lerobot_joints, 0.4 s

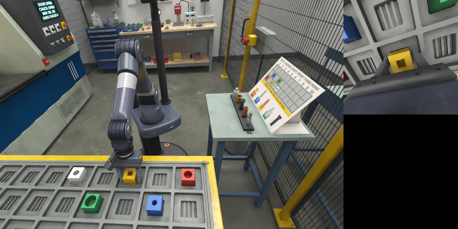R joints 29 34 83 0 51 1, 507 -251 72, 19 -10 -98, -50 -86 -1, 63. Torso joints 472. Base. Camera 945 -230 678, -73 31 -61, 44 89 -8
{"j1.pos": 29.4, "j2.pos": 33.6, "j3.pos": 82.9, "j4.pos": 0.2, "j5.pos": 51.1, "j6.pos": 0.8, "grip.pos": 57, "t1.pos": 471.7, "forward.pos": 0.0, "left.pos": 0.0, "turn_left.pos": 0.0}

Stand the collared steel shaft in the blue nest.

{"j1.pos": 29.4, "j2.pos": 32.3, "j3.pos": 82.0, "j4.pos": 0.1, "j5.pos": 53.3, "j6.pos": 0.9, "grip.pos": 57, "t1.pos": 471.8, "forward.pos": 0.1, "left.pos": -0.1, "turn_left.pos": 0.0}
